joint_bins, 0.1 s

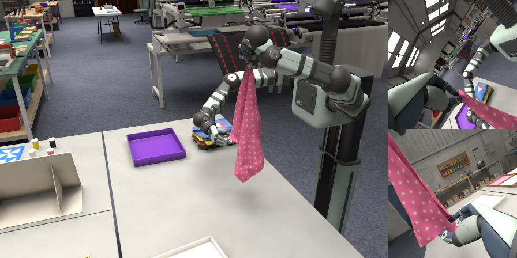R joints 89 17 55 61 -38 -56 6, 498 64 261, -77 60 -21, 61 79 0, 12, tips 13 22 104, 12 57 106, 5 36 62, -9 33 56. L joints 130 32 66 54 -37 -95 -34, 473 117 581, -9 -37 -93, 22 90 -38, 0, tips 14 -33 104, 15 -44 104, 6 -38 53, -8 -36 47. Torso joints 779. Base. Camera 989 1164 893, -26 -86 -44, -95 30 -3

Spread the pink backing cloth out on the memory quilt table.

128 128 128 128 128 128 128 18 128 128 128 128 128 128 128 128 128 128 129 128 128 128 128 128 128 128 128 0 128 128 128 128 128 128 128 128 128 128 128 128 128 128 128 128
